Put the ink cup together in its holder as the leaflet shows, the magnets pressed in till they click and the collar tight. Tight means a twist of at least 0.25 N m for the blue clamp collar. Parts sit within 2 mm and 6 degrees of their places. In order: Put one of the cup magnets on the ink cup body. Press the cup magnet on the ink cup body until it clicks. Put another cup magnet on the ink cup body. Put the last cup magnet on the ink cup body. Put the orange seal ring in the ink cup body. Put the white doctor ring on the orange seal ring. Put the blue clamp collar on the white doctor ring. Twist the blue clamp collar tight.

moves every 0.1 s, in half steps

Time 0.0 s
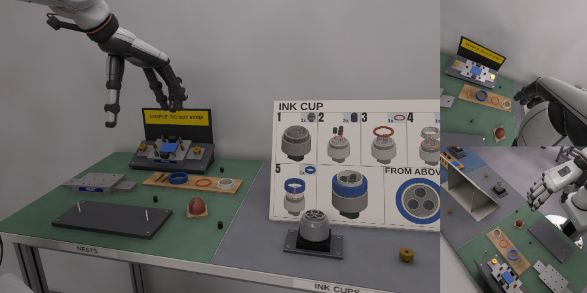C519 R450546454499600500564501576136t521485675i530648677m506649678r482650673l460647646e391481331

R501500498
R501502498
R501512498e500512500
R500524500e500528500
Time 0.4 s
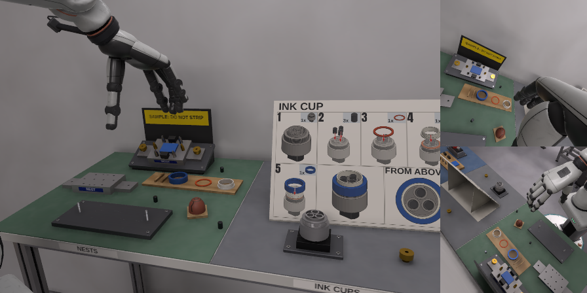C519 R450548454499600500564501576136t521485675i530648677m506649678r482650673l460647646e391482331

R498536499e500540500
R501544498e500542500
R501552498e500542500
R501552498e500542500
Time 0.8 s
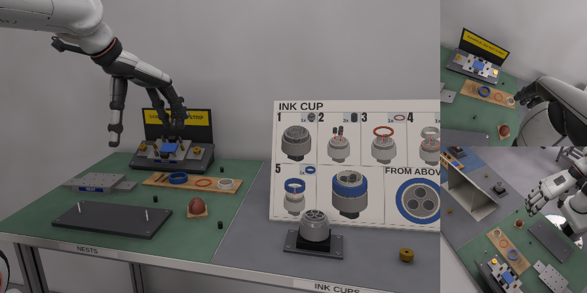C519 R450559454499600500564501577136t521485675i530648677m506649678r482650673l460647646e391491332

R500544500e500542500
R501540498e500542500
R501540498e500542500
R500540497e498542499
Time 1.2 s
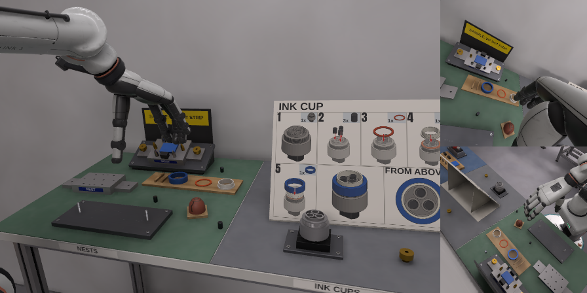C519 R450568454499600500564501577136t521484675i530648677m506649678r482650673l460647646e391500332

R498540499e500542500
R500538500e500542500
R501542498e500542500
R501538498e500540500
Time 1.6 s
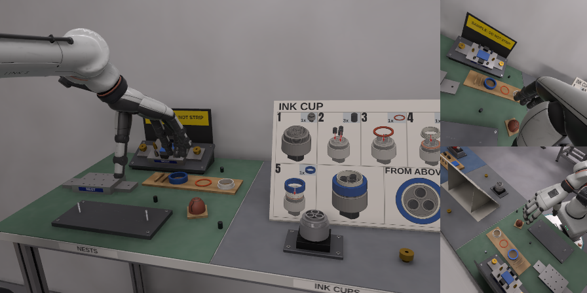C519 R450577454499600500564501577136t521484675i530648677m506649678r482650673l460647646e391509331

R501538498e500540500
R501538498e500540500
R501538498e500540500
R500530500e500540500
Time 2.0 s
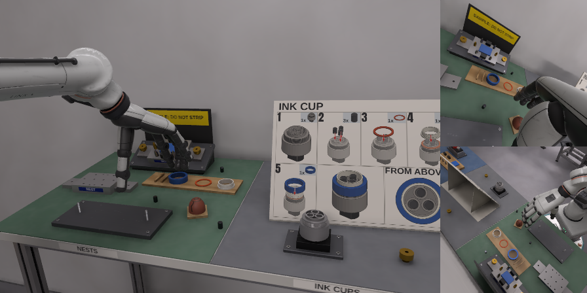C519 R450585454499600500564501576136t521484675i530648677m506649678r482650673l460647646e391518331

R500518500e500532500
hold
hold
R501500498
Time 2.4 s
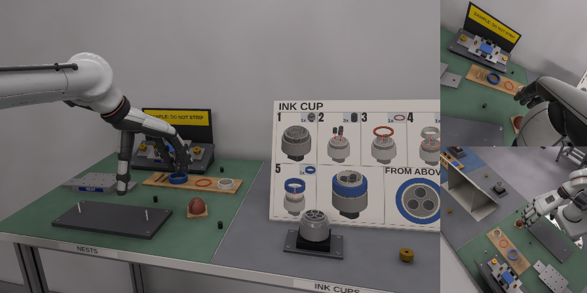C519 R450587455500600500564500577136t521484675i530648677m506649678r482650673l460647646e391522331

hold
hold
hold
Ri498500500m500488500r500497501
Ri496500500m500457491r500465500l501486506
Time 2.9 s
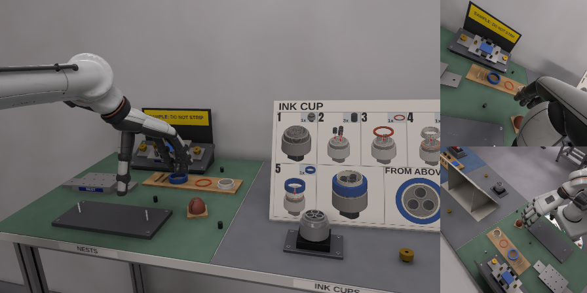C519 R450587454499600500564501577136t521485675i529648677m506639678r482646674l460646646e391522332

Ri493500499m501426462r501423476l505444506
Ri494500499m503434441r503421439l510414475
Rm507465444r504454427l508433440
Rm502492472r502488453l504472440
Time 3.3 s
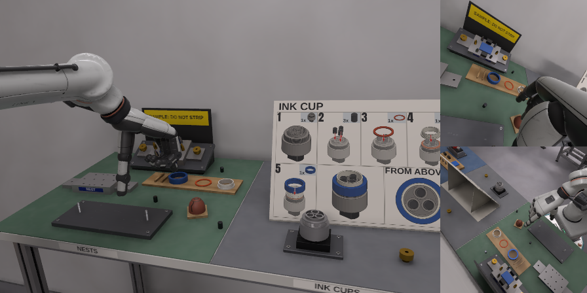C519 R450587454500600500565501576100t521484675i522648676m509563612r486557603l470554605e391522332

Rm500498488l500498471
Rl501500493
Rr500500498l501500497
hold
Rl501500497
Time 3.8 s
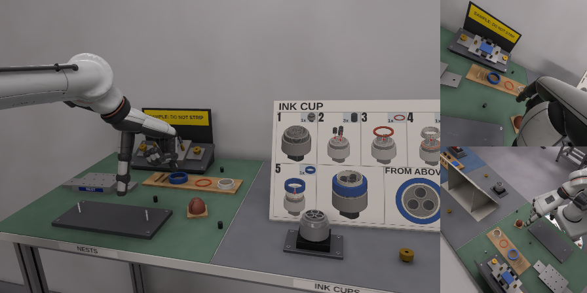C519 R450587454499600500564501576099t521484675i522648676m509562606r486557594l470554587e391522332

R503498497t500504501i500489502l500501497
R509492495497498497500t500509501i500483502l500501498
R523484490495496493500t500512501i500483501
R544478484492494488500t500513500i500487500
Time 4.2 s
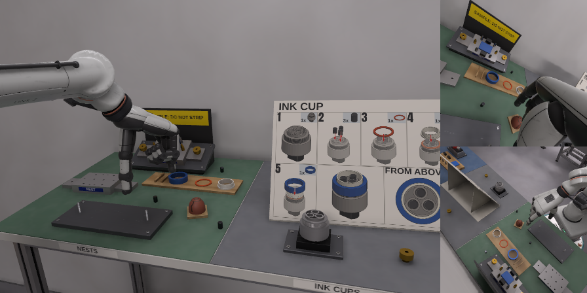C519 R452585453502600498563500578081t522494677i522631678m509562606r486557594l470555585e391522332

R563478476489492486500t500512500i500487500
R579482469487490481500t500512500i500487500
R590492465485488480500t500513500i500487495
R596504462485488477500t500512500i500488487
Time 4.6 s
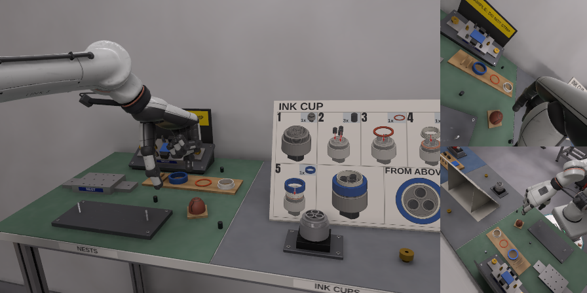C519 R469581447515598489557501582056t522510677i522613676m509562606r486557594l470555585e390521336

R590520462486488476500t500510499i501488480
R578536468488488477500t500509494i502490485
R563552474488490480500t500510486i502492493
R542554483491492482500t501509484i501497499
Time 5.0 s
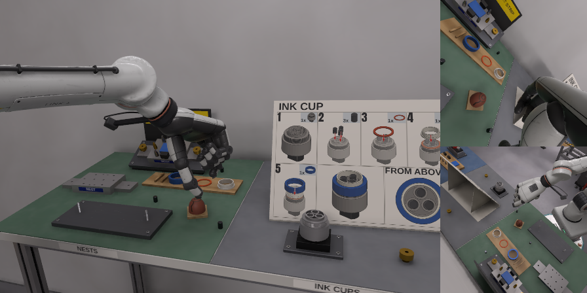C519 R486587440529594483550501586036t522523673i524599657m509562606r486557594l469555585e391520340

R523548490496494486500t500505488i500498500
R509536495498496490500t501508492i500499500
R503522497t501504495
hold
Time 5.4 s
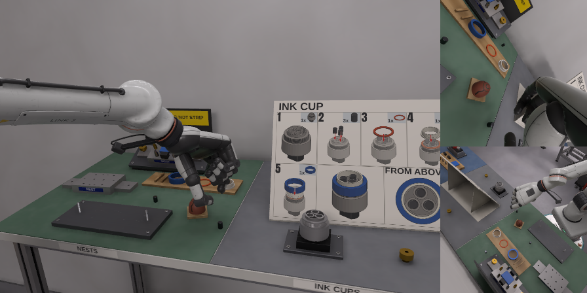C519 R491596438537591480547500588023t523534655i524596656m509562606r486557594l469555585e391520341

R498502499t501501499
Rt501504500
Rt500503500i500498500m500500499r500500499l501500499
R501500498t500501500i500499500r501500500l501500500
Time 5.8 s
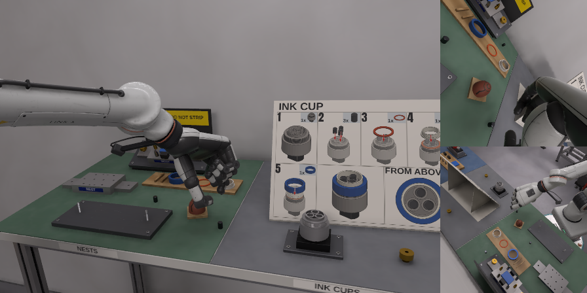C519 R491597438537591480547500588020t524537654i524595656m509562606r486557594l470555585e391520341

R501506498t500501500i500501500r500500501
R503516500i500501500
R504528501
R506538499
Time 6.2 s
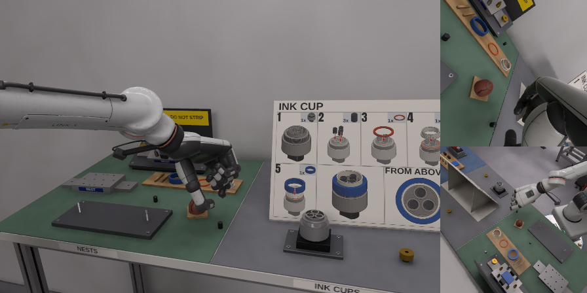C519 R492600439537591480547500588019t524538654i524596656m509562605r486557594l470555585e392520342

R506540499
R504536501
R503526500
R501516498
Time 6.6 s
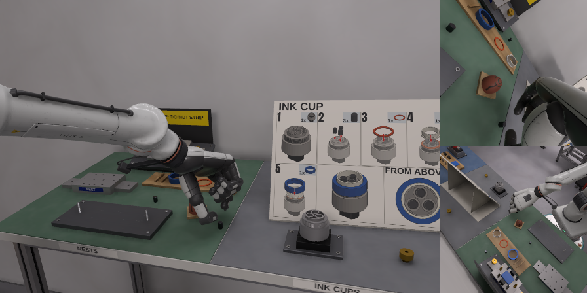C519 R493608439537591480547500588019t524538654i524596656m509562605r486557594l470555585e393520344

R501506498500500500500
hold
hold
R498498499
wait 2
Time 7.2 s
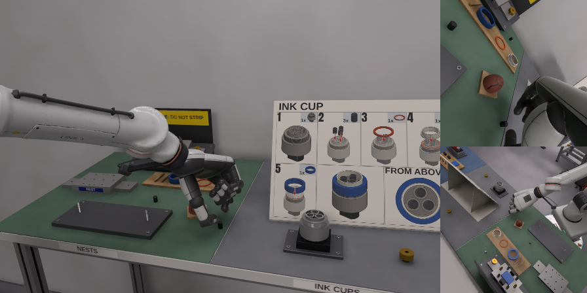C519 R493609439537591480547500588019t524538654i524596656m509562605r486557594l470555585e394520344

R498498499
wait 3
R501500498
R501504498
R500508500
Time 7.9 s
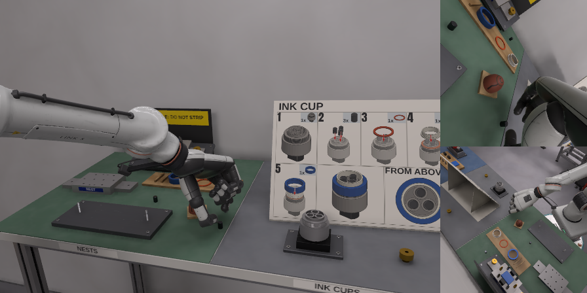C519 R493609439537591480547500588019t524538654i524596656m509562605r486557594l470555585e394520344

R500510500
R500510500
R500510497
R500508497
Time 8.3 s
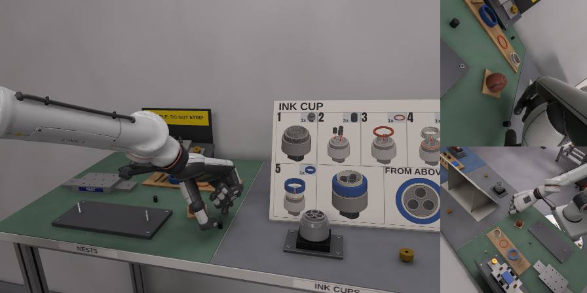C519 R493612439537591480547500588019t524538654i524596656m509562605r486557594l470555585e394520345

R500506500
R500506500
R500506500
R500506497
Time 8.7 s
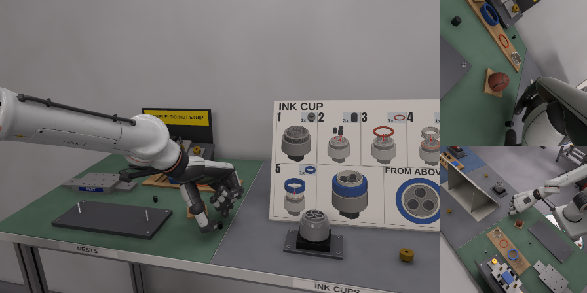C519 R493613439537591480547500588019t524538654i524596656m509562605r486557594l470555585e395520345

R500506497
R500506500
R500506500
R500506500
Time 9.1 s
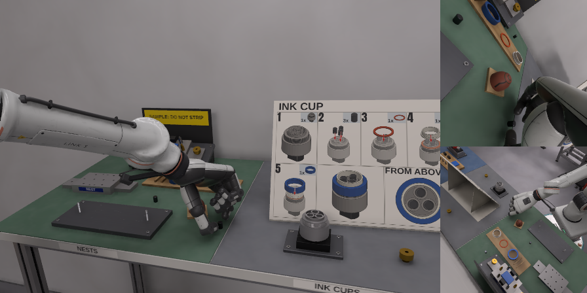C519 R493615439537591480547500588019t524538654i524596656m509562605r486557594l470555585e395520346

R500504497
R500504497
R500504500
R500506500
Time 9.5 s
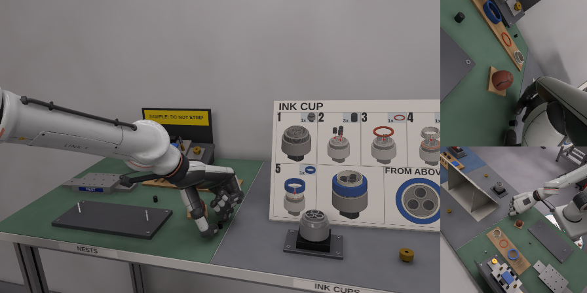C519 R493616439537591480547500588019t524538654i524595656m509562605r486557594l470555585e395519346

R498508499
R500498500
R500498500
hold
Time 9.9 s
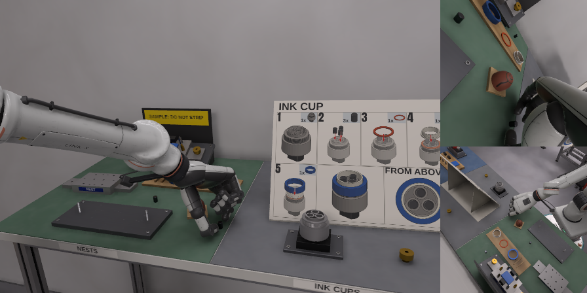C519 R493616439537591480547500588019t524538654i524596656m509562605r486557594l470555585e395519346

R500500497
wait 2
R498496499t500502500i500497500
R498492499t500505500i500495500
R498490499
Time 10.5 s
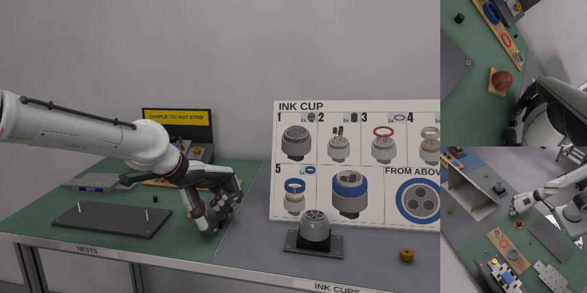C519 R493615439537591480547500588015t524540654i524593656m509562605r486557594l470555585e395520346

R498490499i500495500m500500501
Ri500495500
Rt500501500i500495500
R501500498500502500500t500502500i500495500
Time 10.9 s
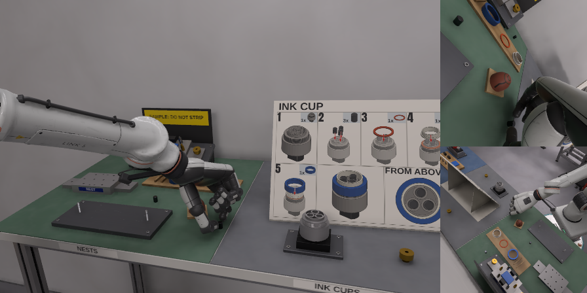C519 R492614439537591480547500588010t524543654i525588657m509561606r486557594l470555585e394520345

Rt500503500i501495500
Rt500504500i501495500
Rt500504500i501495500
Rt500504500i500495500
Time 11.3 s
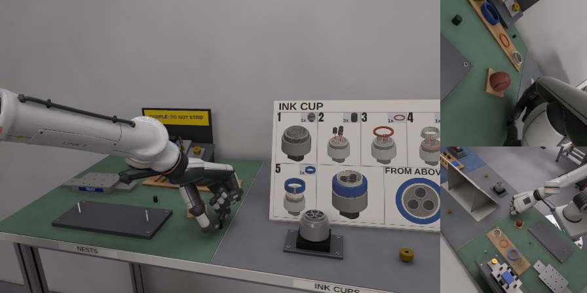C519 R493614439537591480548500588002t524547655i526581657m509561606r486557594l470555585e395520345

Rt500504500i500495500
Rt500504500i500495500
Rt500500499i500499499r500500499
Rt501504497i501495496m500500498r500500497l500501498
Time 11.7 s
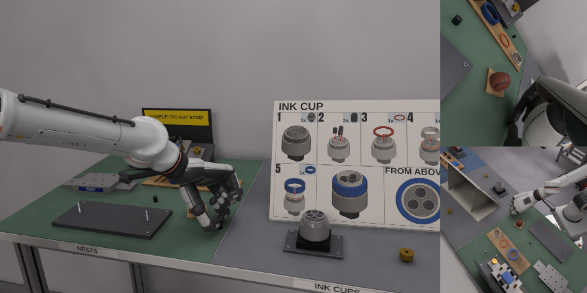C519 R493614439537591480548500588000t524550655i526578658m509561606r486557594l470555585e395520345

Rt502509495i502490494m500499495r500500496l501500496
R500494500t502513494i503488493r500500496l501500496
R500488500t501510496i502490495m500500495r500500496l501501496
R500484500t501507498i501493497m500500495r500500496l501501496
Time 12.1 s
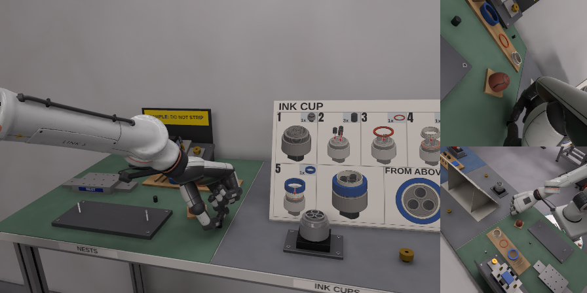C519 R493613439537591480548500588000t524551654i527577657m509561600r486557589l470556580e394520345

R500482497t501505498i500494497m500500495r500501496l501501497
R501480498m500500496r500501496l500501497
R500480500m500500496r500501496l500501497
Rm500500496r500501496l500501497
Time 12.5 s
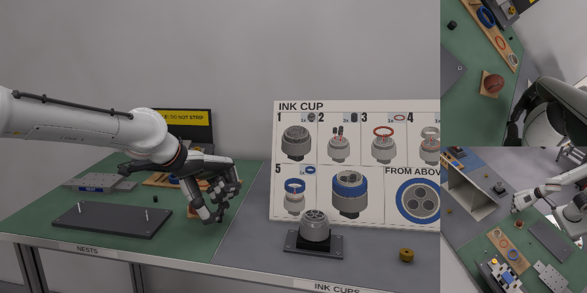C519 R493609439537591480548500588000t524551654i526577657m509561594r486558584l470558576e394520344

hold
Rm500502498r499502498l500501498
hold
Rm500502498r499502498
hold
R501498498
hold
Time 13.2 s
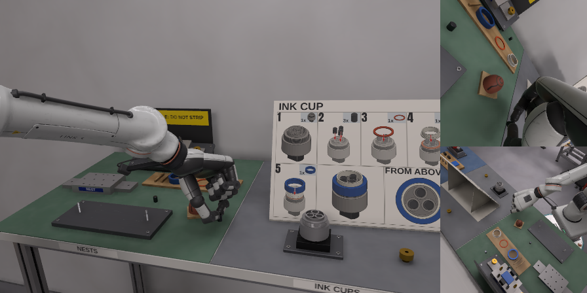C519 R493609439537591480548500588000t524551654i526577657m509564589r486560580l469559573e394520344

hold
R501500498
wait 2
R505488497
R511476493
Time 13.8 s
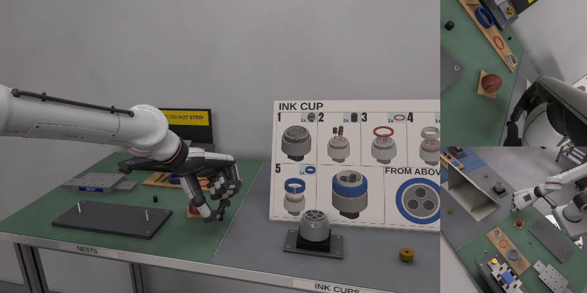C519 R494607438537591480548500588000t524551654i526577657m509564589r486560580l469559573e394520344

R522458489
R534444484
R547436477r500501499
R559432468t501507497i501493496
